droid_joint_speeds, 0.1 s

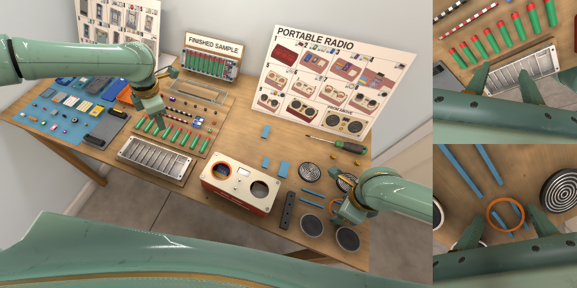R joints 45 62 -86 111 67 -78 22, 328 -325 18, 7 -10 -99, 87 -49 11, 76. L joints 85 46 -105 95 104 -82 24, 468 256 140, 1 0 -100, -79 -62 -1, 50. Torso joints 416. Base. Camera 109 12 638, 52 9 -85, 17 -99 0

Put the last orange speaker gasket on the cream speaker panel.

[0.00, 0.00, 0.00, 0.00, 0.00, 0.00, 0.00, 0.31, 0.00, 0.00, 0.00, 0.00, 0.00, 0.00, 0.00, 0.54, 0.000, 0.000, 0.000, 0.00]
